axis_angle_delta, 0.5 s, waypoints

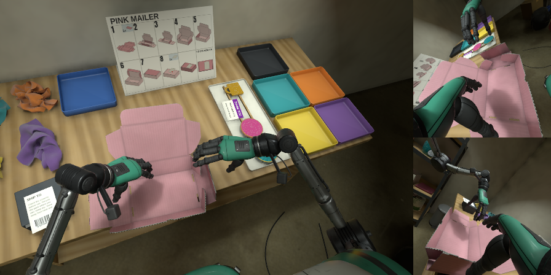R 445 -112 979, 13 40 -91, 27 86 42, 96, tips 15 -12 123, 21 106 124, 4 106 125, -13 107 122, -28 103 103. L 474 122 929, 0 0 -100, -39 92 0, 96, tips 15 12 123, 21 -106 124, 4 -106 125, -13 -107 121, -28 -104 102. Base. Camera 182 103 1654, 45 -29 -84, -35 -93 13

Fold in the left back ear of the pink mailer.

right position: 0.5 6.6 -2.9; rotation: -0.90 0.22 0.38 13.7; gripper: 7.8; thumb: 0.0 1.4 0.2; index: 0.0 -1.4 0.2; middle: 0.0 -1.2 0.0; ring: 0.0 -1.0 0.0; little: 0.0 -0.7 0.4
left position: 2.8 4.6 -0.3; rotation: 0.10 0.07 0.99 16.1; gripper: 7.9; thumb: 0.0 -1.3 0.1; index: 0.0 1.3 0.1; middle: 0.0 1.2 0.0; ring: 0.0 1.3 0.0; little: 0.0 0.7 0.4
